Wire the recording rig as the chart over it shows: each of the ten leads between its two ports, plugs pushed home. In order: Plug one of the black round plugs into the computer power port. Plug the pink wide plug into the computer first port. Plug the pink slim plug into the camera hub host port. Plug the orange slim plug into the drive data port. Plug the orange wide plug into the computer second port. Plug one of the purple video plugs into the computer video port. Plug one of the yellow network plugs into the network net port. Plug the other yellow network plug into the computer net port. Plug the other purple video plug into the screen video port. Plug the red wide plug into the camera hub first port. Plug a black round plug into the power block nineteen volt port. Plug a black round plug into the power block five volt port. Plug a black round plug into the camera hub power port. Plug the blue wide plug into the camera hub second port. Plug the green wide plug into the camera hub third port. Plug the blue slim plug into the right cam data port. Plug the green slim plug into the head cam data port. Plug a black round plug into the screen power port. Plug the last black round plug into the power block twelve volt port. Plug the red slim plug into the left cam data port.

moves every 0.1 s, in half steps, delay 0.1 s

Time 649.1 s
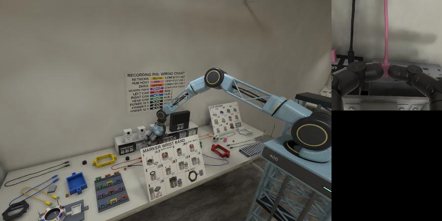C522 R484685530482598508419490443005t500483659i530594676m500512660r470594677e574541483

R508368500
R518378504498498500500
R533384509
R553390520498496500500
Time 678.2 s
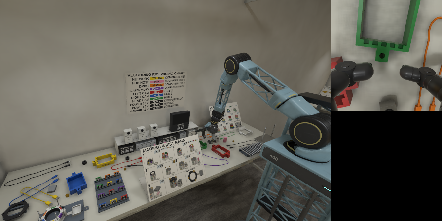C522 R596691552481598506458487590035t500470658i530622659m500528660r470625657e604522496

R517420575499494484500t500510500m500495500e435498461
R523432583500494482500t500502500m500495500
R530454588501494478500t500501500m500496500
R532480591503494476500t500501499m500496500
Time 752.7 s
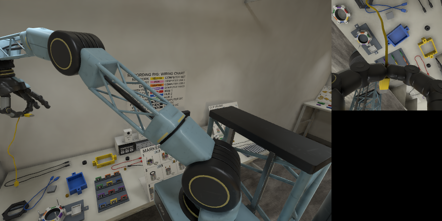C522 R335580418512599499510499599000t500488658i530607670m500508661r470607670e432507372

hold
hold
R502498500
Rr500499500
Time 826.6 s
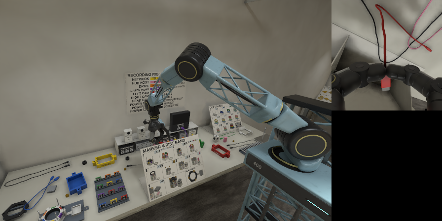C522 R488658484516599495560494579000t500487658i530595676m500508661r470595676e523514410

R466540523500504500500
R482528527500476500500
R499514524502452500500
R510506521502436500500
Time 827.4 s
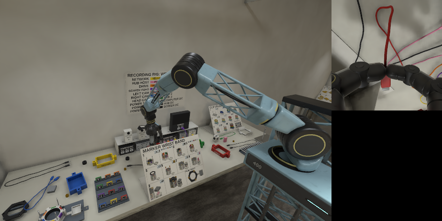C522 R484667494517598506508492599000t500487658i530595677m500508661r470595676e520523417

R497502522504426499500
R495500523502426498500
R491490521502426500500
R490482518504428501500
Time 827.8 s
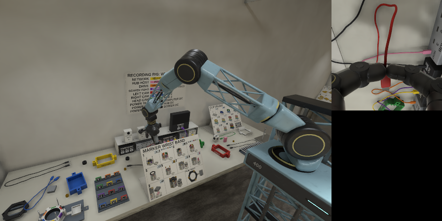C522 R483668499512598515460491591000t500487658i530595677m500508661r470595676e523519421

R486478516504428501500
R483484513504428501500
R481500512503426503500
R480516508502426502500
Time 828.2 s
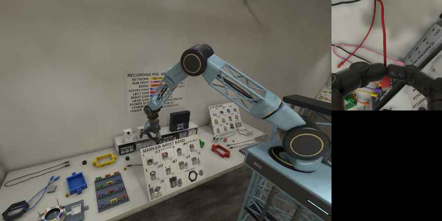C522 R480664502502598522418489557000t500487658i530595677m500508661r470595676e530512427

R479532504502428502500
R476544499502428502500
R478548497501428504500
R478546499501432504500
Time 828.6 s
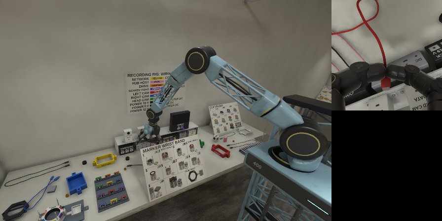C522 R474672503488597520401488498000t500487658i530595677m500508661r470595676e536513440

R476546507499440504500
R472550517499452504500
R471558531499470504500
R474566537500484502500
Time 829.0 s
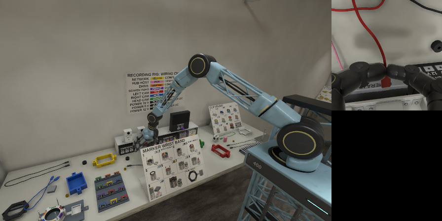C522 R469680504480597514409486461000t500487658i530595677m500508661r470595676e543522456

R478568536500492502500
R485566530
R491556521
R494542511
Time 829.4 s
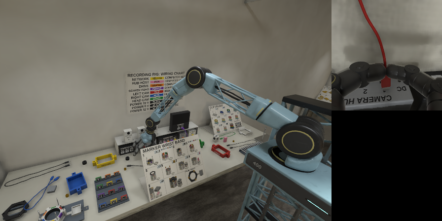C522 R463696512478597512413486454000t500487658i530595677m500508661r470595676e543539465

R497522503
hold
hold
hold
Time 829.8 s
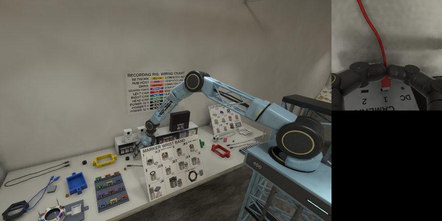C522 R463700513478597512412485454000t500487658i530595677m500508661r470595676e542545466

R502500500492500500500
R504502499484498499500
R508502502480496498500
R504500499480494500500
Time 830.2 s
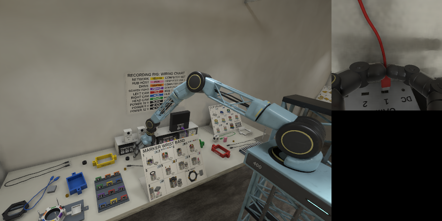C522 R463700513478597505413483454000t500487658i530595677m500508661r470595676e545546470

R502500498485496501500
hold
hold
hold
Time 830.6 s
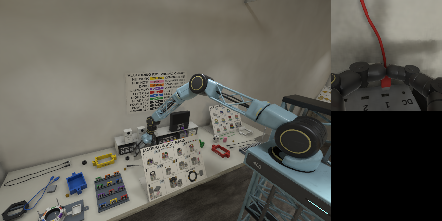C522 R464700513478598496414479454000t500487658i530595677m500508661r470595676e550551475

hold
R500500502
R496502507
R495504513
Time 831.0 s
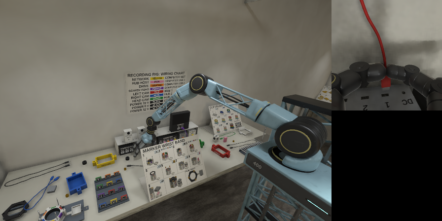C522 R464700513478597496414479454000t500487658i530595677m500508661r470595676e551551476

R495502513
R494500511
R496498507
R497500505
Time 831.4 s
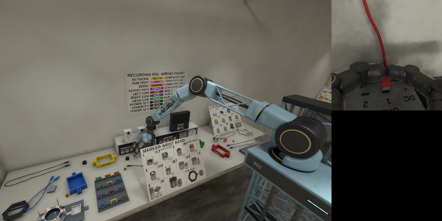C522 R462701516478597496414479454000t500487658i530595677m500508661r470595676e550554476

R497498505
R499500504
R499500504
hold
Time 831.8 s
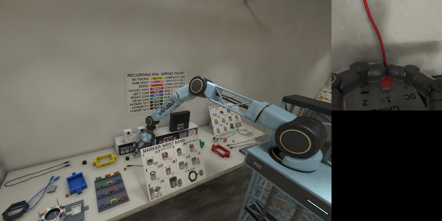C522 R462701517478597496414479454000t500487658i530595677m500508661r470595676e550555476

hold
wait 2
R498498502t500512492m500481488
R495498505502496500500t500513491m500479486
R492496507504492501500t500514491r500500501
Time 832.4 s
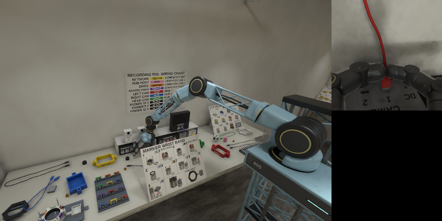C522 R462701517478597496414479454000t500487658i530595677m500508661r470595676e550555476

R492496509503490503500
R492496507503492503500
R494496509
R494496509502498502500
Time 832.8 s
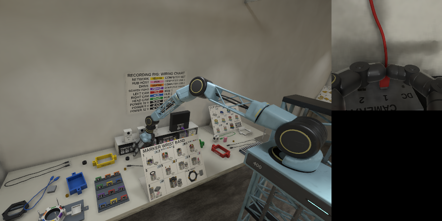C522 R461701517477597497417479448000t500487658i530595677m500509661r470595676e550556477

R494496511
hold
R494498511
R494498511
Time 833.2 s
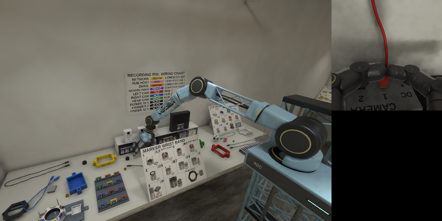C522 R461701518477597497418479448000t500487658i530595677m500508661r470595677e551556477

hold
R494496509
R492498510
hold
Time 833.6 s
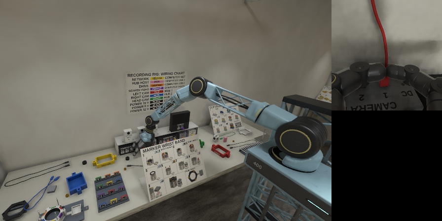C522 R460701518477597497418479448000t500487658i530595677m500508661r470595677e551556477

hold
R495498503
R498498500t500510493m500483489
R498498498t500504498m500494497
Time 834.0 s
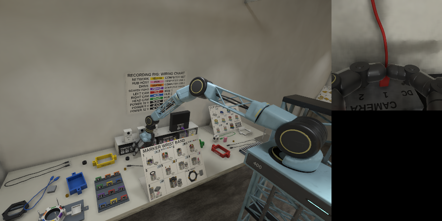C522 R460701518477597497417479448000t500487658i530595677m500508661r470595677e551556477

R501498496t500499500m500501500
R501500494
R500500492t500499500
R502492492t500498500m500502500
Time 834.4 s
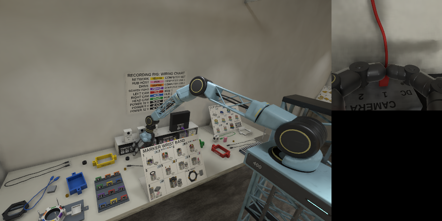C522 R460700518476597497418478448000t500486658i530595677m500509661r470595677e551555477

R504482493t500497500m500504500
R507468495t500493499i500510495m500508499r500510495
R504456491500496498500i500517491m500508499r500517491
R489448467502472498500t500497499i500522486m500505499r500517490
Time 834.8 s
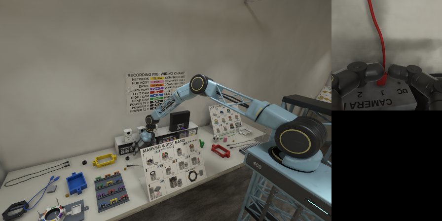C522 R461698516476597497418478447004t500484659i530595677m500512661r470595676e551551476

R472444441504448499500i500518487r500513491
R462446429505436497500t500501500i500512491
R458452430505434497500i500508494r500507495
R458468428504434499500
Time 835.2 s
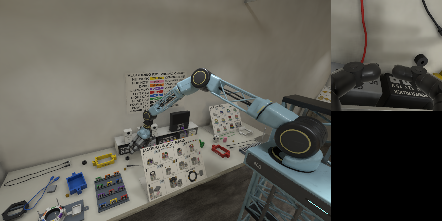C522 R456685506479598493438481423015t500480657i530620661m500518660r470613667e552543474

R462484429504436501500r500505496
R464502429504436501500i500502498r500507494
R464518429504434501500
R462528429502434502500r500504496
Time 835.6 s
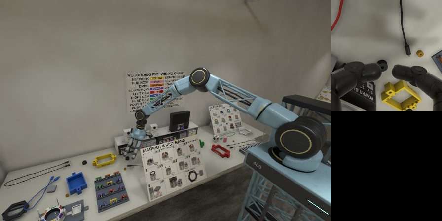C522 R448681490484598488482485403014t500480658i530623659m500518660r470620661e548544472

R465528433502440502500r500502498
R480516459502464502500r500502498
R493504486r500504496
hold
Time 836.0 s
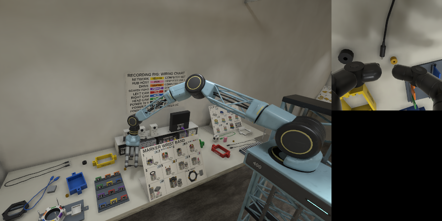C522 R442687477489598484523487404014t500480658i530623659m500518660r470622660e543553469

R502500500500500500500
hold
R500504500
R502524502
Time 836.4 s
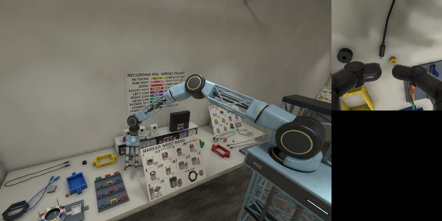C522 R442687477489598484523487404014t500480658i530623659m500518660r470622659e543553469

R502550500
R502562500
R502554502
R504544501
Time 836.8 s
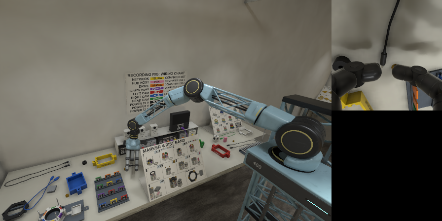C522 R442694478489598483523486404014t500480658i530623659m500518660r470622659e541559469

R504536501
R502528500
R502520500
R502514498
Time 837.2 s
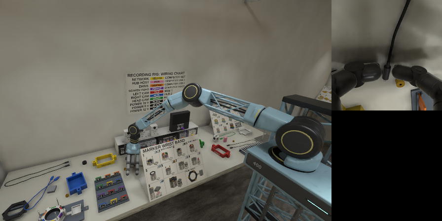C522 R442704478489598484523487404014t500480658i530623659m500518660r470622659e540565469

R500512498
hold
R500504498
Rt500500501i500502498m500498500r500503497
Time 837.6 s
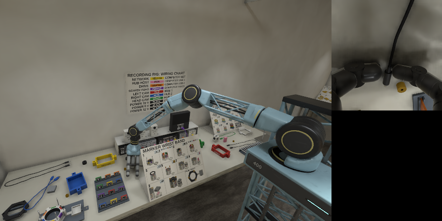C522 R442706478488598484523487404013t500481657i530623659m500518660r470622659e540567469

Rt500504501m500495500
Rm500495500
Rm500495500r500503497
Rt500503501m500495500
Rm500498500
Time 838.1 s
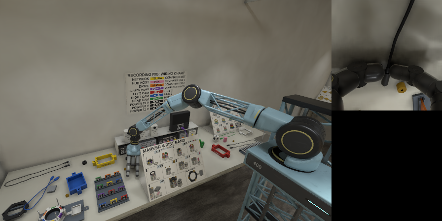C522 R443706478488598484523487404005t500485657i530622660m500513660r470621660e540567468

Rt500499500i500502498m500498498r500503497
Rt500500499i500499501m500495497r500500499
Ri500495504m500495497r500496503
R500500500t500502500i500493505m500495498r500495504
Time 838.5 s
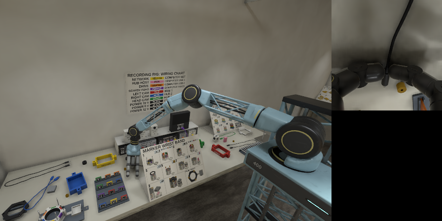C522 R443706478489598484523487404004t500485657i530621660m500512660r470619662e540567468

Ri500493505r500497502
Ri500492505r500499501
R500498498t500502499i500492505m500496498
R500492498i500492505r500501499
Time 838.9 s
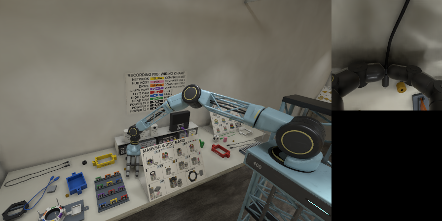C522 R443706478489598484523487404002t500485657i530612667m500511660r470610669e540567469

R500482498t500502499i500493504m500497499r500502499
R500472500i500499501m500498499r500503498
R500466500i500503498r500505496
R500462500498498500500i500504497r500504497
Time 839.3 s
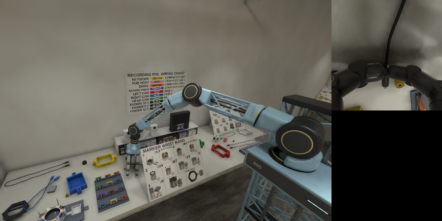C522 R443703478488598484523487404002t500485657i530604672m500510660r470611668e540564469

R502464498i500504498
R502480498
hold
Ri500501499r500503498
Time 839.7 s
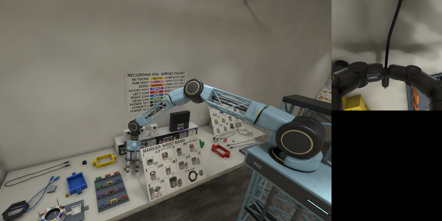C522 R443696478489598483524486404002t500485657i530610668m500510660r470614666e542559469

R500498500
hold
hold
hold
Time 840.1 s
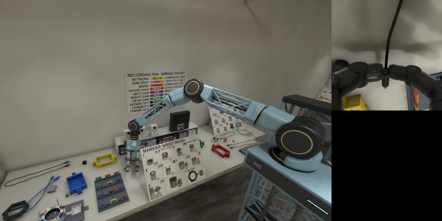C522 R443696478489598483524486404002t500485657i530611668m500510660r470616664e542559469

R500454500500504500500t500503498i500498501m500496498r500499501e513466505
R500406500500506500500t500504498i500493504m500494498r500496503
R501384506502508500500i500492505m500493497r500494504
R502396511500510500500t500504498i500492505m500492496r500494504
